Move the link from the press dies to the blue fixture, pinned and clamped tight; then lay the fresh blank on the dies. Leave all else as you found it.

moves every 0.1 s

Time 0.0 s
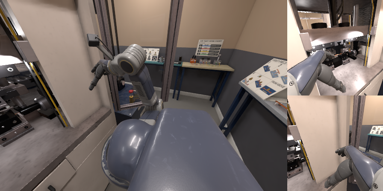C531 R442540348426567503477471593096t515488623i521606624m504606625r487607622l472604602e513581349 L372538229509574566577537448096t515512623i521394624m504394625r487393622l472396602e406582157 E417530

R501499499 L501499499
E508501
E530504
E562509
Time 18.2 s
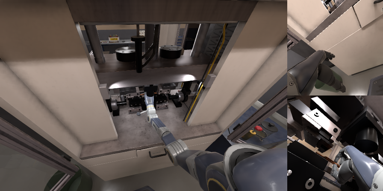C541 R502636412484523596496403522000t517535606i519554608m506543569r490540561l479540555e538628290 L446709248494597523532523408096t515512623i521394624m504394625r487393622l472396602e459606163 E485540

R504497477m500500497r500500497l500500498
R505499472
R506499468m500500497r500501497l500501498
R507499459
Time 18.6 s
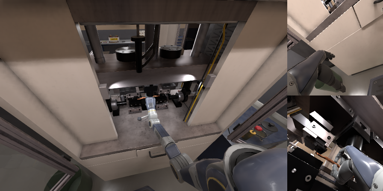C541 R504636399484523596496403523000t517535606i519554608m506544566r490540558l479541553e541635277 L446709248494597523532523408096t515512623i521394624m504394625r487393622l472396602e459606163 E485540

R508499451
R510499448m500501498r500501499l500501499
R510498448501499500500
R508494448498498499500
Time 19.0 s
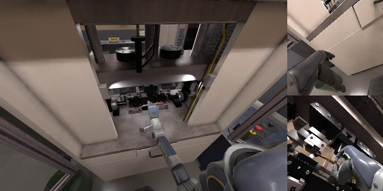C541 R508636377483524596496403523000t517535606i519554608m506544563r490541557l478542551e545640254 L446709248494597523532524408096t515512623i521394624m504394625r487393622l472396602e459606163 E485540

R506488450494497498500t501505498m500501499r499501499l500500499
R505480452491495498500
R504475453489494497500
R504474453488494496500
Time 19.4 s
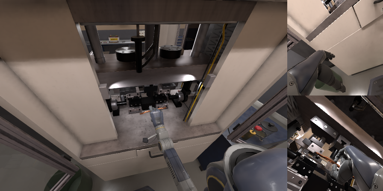C541 R509628356478539589489408537000t518535606i519554608m506545563r490542556l478542551e547637230 L446709248494597523532524408096t515512623i521394624m504394625r487393622l472396602e459606164 E485540

R504473453487493496500
R505473454487493497500
R504474456488494497500
R503478462490495497500
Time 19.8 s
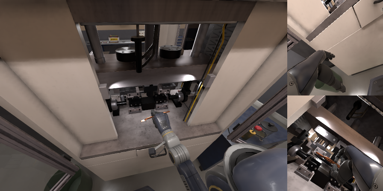C541 R511617336472556578481417553000t518535606i519554608m506545563r490542556l478542551e558629214 L446709248494597523532524408096t515512623i521394624m504394625r487393622l472396602e459606164 E485540

R502483470492496497500
R501490484495497498500
R500497495498499500500
R499500500
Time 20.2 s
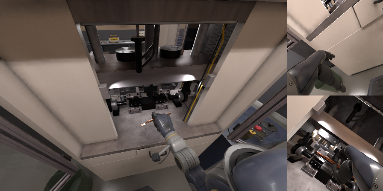C541 R511614329471562573477421557000t518535606i519554608m506545563r490542556l478542551e564624209 L446709248494597523532524408096t515512623i521394624m504394625r487393622l472396602e459606164 E485540

hold
B499499499
B495494493
B487484481
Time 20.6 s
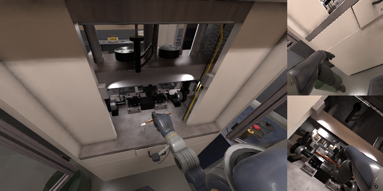C541 R512614329471562573477421557000t518535606i519554608m506545563r490542556l478542551e564624209 L447709248494597523532523408096t515512623i521394624m504394625r487393622l472396602e460606163 E485540

B478472468
B470463457
B465458451
B462456448
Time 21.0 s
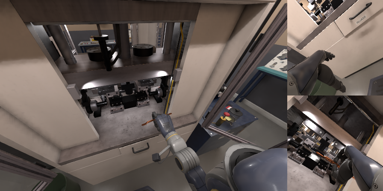C541 R511614329471561573478421557000t518535606i519554608m506545563r490542556l478542551e560624211 L446709248494597523532524408096t515512623i521394624m504394625r487393622l472396602e457606164 E485540

B464458450
B468463455
B475470464
B483480476
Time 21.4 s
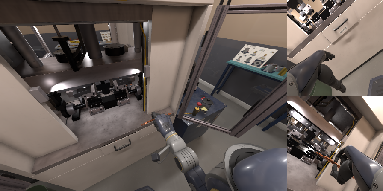C541 R511614329471561573478421557000t518535606i519554608m506545563r490542556l478542551e562624210 L445709249494597523532524408096t515512623i521394624m504394625r487393622l472396602e458606164 E485540

B493491489
B499499495
B501501493
B501500487
